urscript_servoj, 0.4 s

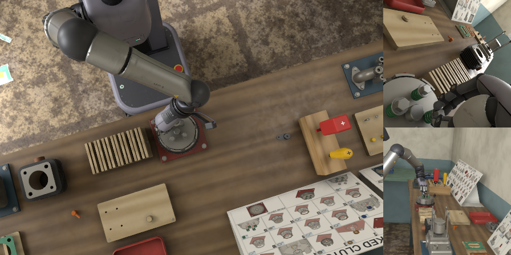R joints 151 -11 46 94 -43 -86 141, 417 35 115, 1 0 -100, 22 -98 0, 6, tips 11 29 105, 21 45 105, 5 50 106, -8 35 47. Torso joints 621. Base. Camera 548 61 1122, -11 3 -99, 30 95 0
servoj([2.6275, -0.2001, 0.8066, 1.6334, -0.7538, -1.4975, 2.4530])
rq_move(235)
set_thumb([0.011, 0.029, 0.105])
set_index([0.021, 0.045, 0.105])
set_middle([0.005, 0.050, 0.106])
set_ring([-0.008, 0.035, 0.047])
set_torso([0.621])
set_base([0.000, 0.000, 0.0000])

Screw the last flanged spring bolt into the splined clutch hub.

servoj([2.6206, -0.2024, 0.8034, 1.6229, -0.7407, -1.5073, 2.4565])
rq_move(192)
set_thumb([0.013, 0.021, 0.105])
set_index([0.021, 0.057, 0.105])
set_middle([0.005, 0.056, 0.106])
set_ring([-0.008, 0.034, 0.050])
set_base([0.000, 0.000, 0.0004])
